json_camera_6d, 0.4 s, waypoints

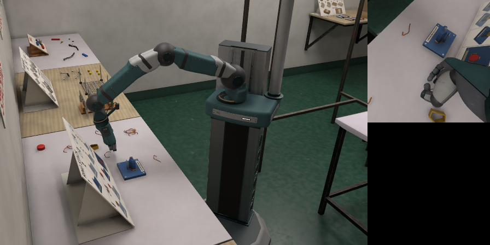R -328 97 1646, -3 40 92, 32 87 -37, 2, tips 18 34 106, 18 60 108, 6 44 74. Base. Camera 916, 2 -88 -47
{"arm": {"position": [-0.328, 0.097, 1.646], "rotation": [0.948, -0.279, 0.154, 0.317, 0.874, -0.369], "gripper": 0.002, "thumb": [0.018, 0.034, 0.106], "index": [0.018, 0.060, 0.108], "middle": [0.006, 0.044, 0.074]}, "base": [0.000, 0.000, 0.000]}

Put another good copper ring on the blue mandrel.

{"arm": {"position": [-0.337, 0.102, 1.649], "rotation": [0.955, 0.194, -0.226, -0.274, 0.870, -0.410], "gripper": 0.003, "thumb": [0.018, 0.034, 0.106], "index": [0.018, 0.059, 0.107], "middle": [0.006, 0.044, 0.074]}, "base": [0.000, 0.000, 0.000]}
